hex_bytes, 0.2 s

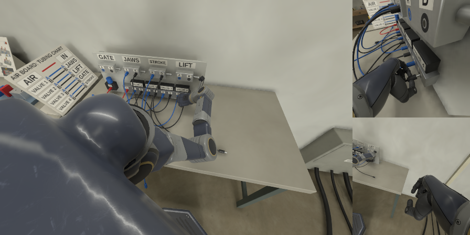R 570 245 -215, -28 90 35, 30 -26 92, 10, tips 17 29 106, 18 64 108, 6 44 74, -10 40 66, -21 39 59. L 52 623 658, 9 88 48, 98 0 -18, 2, tips 18 -34 106, 19 -58 107, 7 -45 63, -10 -43 56, -22 -42 51. Base. Head 50 50. Camera 1516, 0 77 64, 100 0 0

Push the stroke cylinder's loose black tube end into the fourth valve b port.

800800800800800800E6E8008008008008008008008008008008008008008008008238077F1800800800FFF8177CC7D88118347E4800800800800800800800800800800800800800800
